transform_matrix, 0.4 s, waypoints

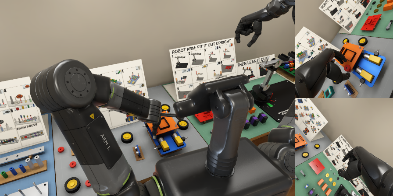R 461 -351 409, 0 0 -100, 91 42 0, 17, tips 15 24 124, 15 69 126, 6 44 74, -10 40 66, -21 40 59. L 381 43 115, 1 0 -100, -91 42 0, 38, tips 15 -20 125, 24 -73 126, 6 -74 126, -10 -40 66, -21 -39 60. Base. Camera -156 249 758, 73 -23 -64, -30 -95 0
right matrix: -0.422 0.907 0.004 0.461 0.907 0.422 0.004 -0.351 0.002 0.005 -1.000 0.409; gripper: 0.017; thumb: 0.015 0.024 0.124; index: 0.015 0.069 0.126; middle: 0.006 0.044 0.074; ring: -0.010 0.040 0.066; little: -0.021 0.040 0.059
left matrix: -0.423 -0.906 0.006 0.381 -0.906 0.423 0.003 0.043 -0.005 -0.004 -1.000 0.115; gripper: 0.038; thumb: 0.015 -0.020 0.125; index: 0.024 -0.073 0.126; middle: 0.006 -0.074 0.126; ring: -0.010 -0.040 0.066; little: -0.021 -0.039 0.060
base: 0.000 0.000 0.000

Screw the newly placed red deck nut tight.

right matrix: -0.422 0.907 0.004 0.461 0.907 0.422 0.003 -0.350 0.001 0.005 -1.000 0.409; gripper: 0.018; thumb: 0.016 0.024 0.125; index: 0.015 0.068 0.125; little: -0.021 0.039 0.060
left matrix: 0.313 -0.950 0.002 0.382 -0.950 -0.313 0.001 0.042 0.000 -0.002 -1.000 0.113; ring: -0.010 -0.041 0.065; little: -0.021 -0.039 0.059
